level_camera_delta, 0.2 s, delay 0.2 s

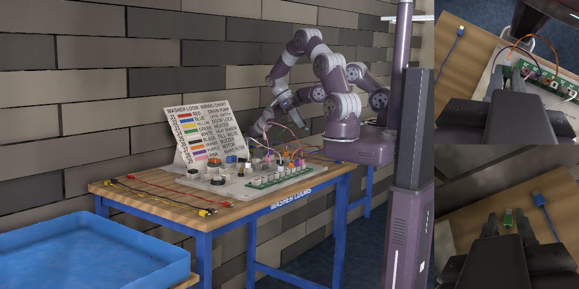R 156 450 2266, -44 67 60, 81 0 59, 34. L 363 299 1924, 52 82 -24, -42 0 -91, 17. Base. Camera 479, 0 20 98, 100 -1 0

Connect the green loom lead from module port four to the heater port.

R501524500503504503500 L500500500500500500483 B500500500
